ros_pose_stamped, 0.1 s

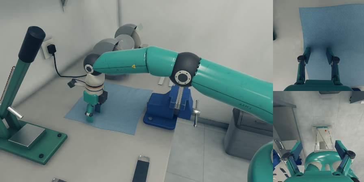R 500 75 1130, 0 0 -100, 0 -100 0, 96. L 85 840 916, 1 14 -99, 100 -4 0, 50. Camera -375 518 1418, 78 24 -58, 31 -95 2
right_pose: {position: {x: 0.5002, y: 0.0754, z: 1.1302}, orientation: {x: -1.000, y: 0.000, z: 0.001, w: 0.001}}
right_gripper: {position: 0.0960}
left_pose: {position: {x: 0.0854, y: 0.8397, z: 0.9157}, orientation: {x: -0.720, y: -0.690, z: -0.054, w: 0.049}}
left_gripper: {position: 0.0501}

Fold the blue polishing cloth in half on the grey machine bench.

right_pose: {position: {x: 0.5002, y: 0.0763, z: 1.1301}, orientation: {x: -1.000, y: 0.000, z: 0.000, w: 0.000}}
left_pose: {position: {x: 0.0796, y: 0.8408, z: 0.9121}, orientation: {x: -0.720, y: -0.690, z: -0.055, w: 0.049}}
left_gripper: {position: 0.0499}
